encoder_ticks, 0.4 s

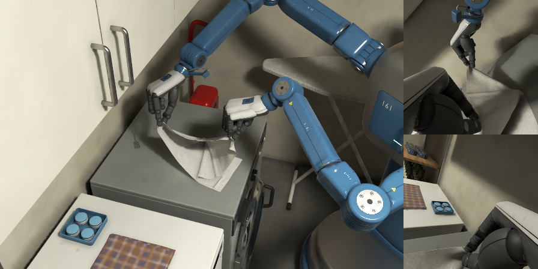R joints -41 122 21 95 107 -11 25, 843 -485 1030, 25 25 -93, 97 0 26, 0, tips 18 56 177, 23 74 179, 9 64 89, -14 61 80, -31 59 73. L joints 76 3 -72 104 37 -83 52, 651 -284 1043, 21 -9 -97, -76 61 -22, 0, tips 21 -54 178, 24 -73 178, 9 -64 89, -14 -61 79, -31 -59 72. Torso joints 323. Camera 1300 740 2044, -35 -68 -64, -89 46 0
1582,3436,2282,3123,3268,1921,2330,0,18,56,177,23,74,179,9,64,89,-14,61,80,-31,59,73,2914,2080,1228,3231,2468,1101,2642,0,21,-54,178,24,-73,178,9,-64,89,-14,-61,79,-31,-59,72,323

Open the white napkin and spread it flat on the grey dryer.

1617,3300,2338,3148,3292,1905,2264,0,24,86,165,29,44,166,9,64,90,-14,61,79,-30,58,73,2946,2055,1227,3255,2433,1092,2656,0,24,-86,165,29,-42,165,9,-64,89,-14,-61,79,-30,-59,72,324
